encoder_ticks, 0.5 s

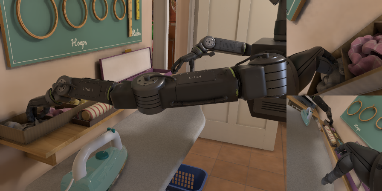R joints 55 79 -47 115 104 -50 -21, 482 -260 1088, 16 19 -97, 62 74 25, 81, tips 13 -11 103, 18 90 104, 4 89 105, -11 91 102, -24 88 85. L joints 77 28 -68 32 46 -35 29, 791 378 1013, 33 9 -94, -91 -24 -34, 0, tips 14 -41 101, 17 -52 106, 3 -48 104, -11 -45 103, -23 -46 92. Torso joints 755. Base. Camera 37 911 1366, 48 -82 -30, -87 -50 0
2671,2950,1509,3361,3236,1475,1804,81,13,-11,103,18,90,104,4,89,105,-11,91,102,-24,88,85,2927,2369,1270,2407,2575,1650,2384,0,14,-41,101,17,-52,106,3,-48,104,-11,-45,103,-23,-46,92,755,0,0,2048

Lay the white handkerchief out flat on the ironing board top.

2694,2950,1506,3358,3243,1460,1810,81,13,-11,103,18,90,104,4,89,105,-11,90,102,-24,88,85,2945,2376,1241,2416,2597,1642,2389,0,16,-59,91,17,-33,98,3,-43,102,-11,-44,103,-23,-46,92,802,0,0,2048
